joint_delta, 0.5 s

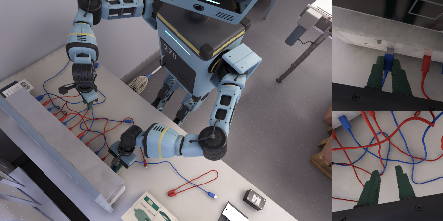R joints 112 18 -103 80 -86 77 -119, 548 -77 153, 10 1 -99, 1 -100 -1, 27. L joints 103 35 -111 91 -123 60 -98, 598 218 59, 48 9 -87, 19 -98 0, 15. Torso joints 488. Base. Camera 684 452 1008, -42 -30 -86, -76 63 15

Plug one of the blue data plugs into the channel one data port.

R500501500501500500500500 L500508499537477515538485 B500500500
